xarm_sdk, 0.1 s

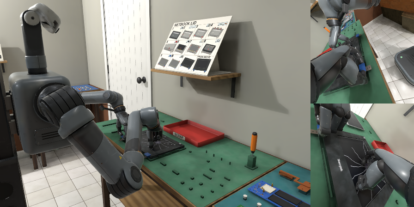R 524 -9 7, 2 3 -100, 75 66 3, 21, tips 17 21 107, 26 72 109, 6 44 75, -13 40 67. L 434 141 19, -8 -4 -100, -17 99 -3, 13, tips 17 -25 108, 26 -65 109, 6 -44 68, -13 -41 60. Base. Camera -62 -906 502, 54 80 -25, 83 -56 -2
right.set_servo_cartesian([523.6, -9.3, 6.8, 178.2, -0.5, 131.6])
right.set_gripper_position(184)
right.move_thumb(17.2, 20.5, 107.4)
right.move_index(26.3, 71.8, 108.6)
right.move_middle(5.6, 43.8, 75.3)
right.move_ring(-13.1, 40.1, 67.1)
left.set_servo_cartesian([433.7, 140.7, 18.5, -178.5, -5.0, -170.3])
left.set_gripper_position(113)
left.move_thumb(17.1, -25.3, 108.2)
left.move_index(25.6, -64.7, 109.4)
left.move_middle(5.6, -44.4, 67.6)
left.move_ring(-13.3, -40.7, 59.7)
base.move(0.0, 0.0, 0.0)

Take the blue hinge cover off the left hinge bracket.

right.set_servo_cartesian([523.7, -10.1, -0.1, 178.1, -0.5, 131.8])
right.set_gripper_position(204)
right.move_thumb(17.3, 19.2, 109.8)
right.move_index(26.2, 72.2, 108.6)
right.move_middle(5.6, 43.6, 75.1)
right.move_ring(-13.1, 40.2, 67.1)
left.set_servo_cartesian([433.5, 151.9, 24.9, -178.5, -5.1, -170.4])
left.set_gripper_position(0)
left.move_thumb(18.3, -37.2, 103.3)
left.move_index(24.6, -50.6, 102.5)
left.move_middle(5.6, -44.4, 65.1)
left.move_ring(-13.3, -41.2, 58.1)
